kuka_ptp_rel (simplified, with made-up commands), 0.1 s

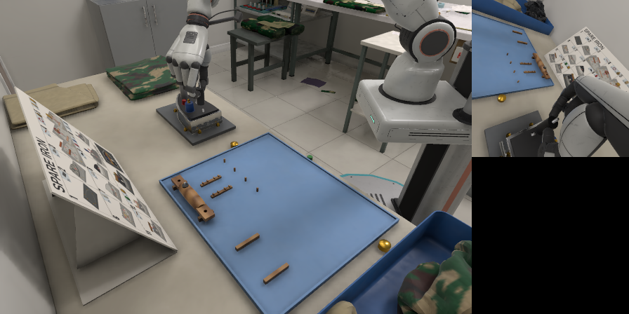R joints 2 40 73 20 76 -120, 724 114 129, 2 1 -100, 20 98 1, 9, tips 24 45 154, 25 86 156, 9 64 89, -14 61 79, -31 59 72. Torso joints 466. Base. Camera 537 955 551, 7 -79 -61, -100 -8 -2

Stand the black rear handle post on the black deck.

PTP_REL {A1 0.09, A2 0.13, A3 0.09, A4 0.08, A5 0.16, A6 -0.56}
GRIP(0.0)
